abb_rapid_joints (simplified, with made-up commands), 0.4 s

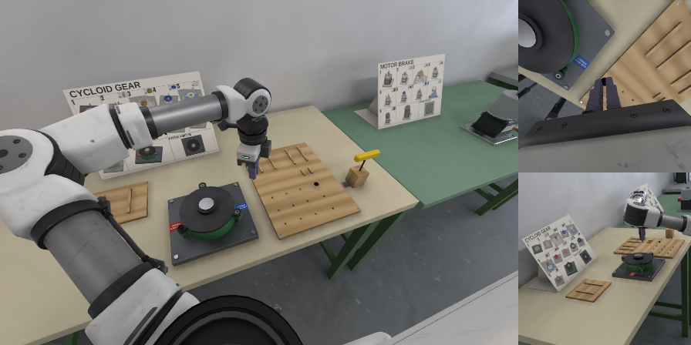R joints -39 109 84 115 71 87 -131, 642 -154 109, 0 0 -100, 81 -58 0, 8. Torso joints 605. Base. Camera 246 -27 535, 66 -24 -72, -34 -94 0
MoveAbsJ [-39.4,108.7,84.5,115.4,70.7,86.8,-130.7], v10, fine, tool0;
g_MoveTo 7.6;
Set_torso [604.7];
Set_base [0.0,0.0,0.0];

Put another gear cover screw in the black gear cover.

MoveAbsJ [-51.3,110.2,86.3,113.3,70.1,85.7,-149.7], v300, fine, tool0;
g_MoveTo 0.0;
Set_torso [606.1];
